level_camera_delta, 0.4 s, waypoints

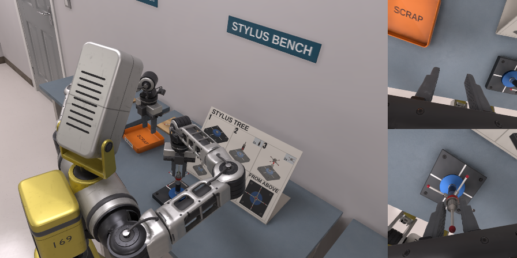R -1 789 873, 0 100 0, 100 0 -3, 25. L -133 732 1075, 0 100 0, 70 0 -71, 45. Base. Camera 927, 4 56 83, 100 -7 0

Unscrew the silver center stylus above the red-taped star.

R499498500500536500500 L500500500 B500500500
